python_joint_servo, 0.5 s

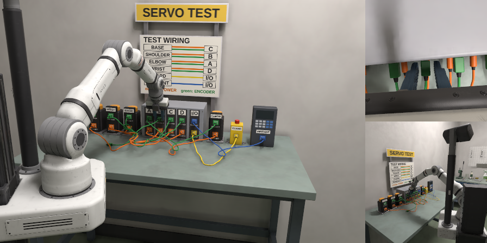R joints -58 50 70 6 37 -12, 453 649 124, 16 36 -92, 91 -41 0, 28. Torso joints 535. Base. Camera 198 -933 557, 23 94 -27, 97 -23 2
arm.servo_j([-1.010, 0.873, 1.224, 0.097, 0.640, -0.209])
arm.gripper.move(0.028)
torso.move(0.535)
base.move(0.000, 0.000, 0.000)

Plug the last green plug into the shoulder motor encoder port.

arm.servo_j([-1.010, 0.781, 1.297, 0.100, 0.659, -0.217])
